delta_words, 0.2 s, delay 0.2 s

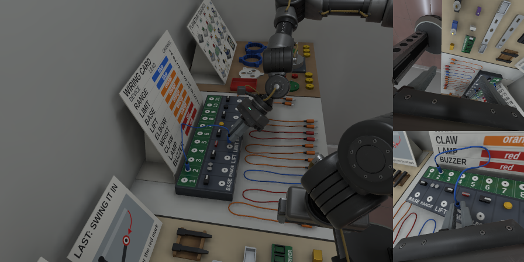R 63 661 784, -69 69 -22, -30 0 95, 12. L 172 495 339, 10 91 41, -97 0 23, 100. Base. Camera 739, -5 63 78, 100 8 0

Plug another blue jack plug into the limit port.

R down 15 tipaway 0 close 12 L right 0 B500500500
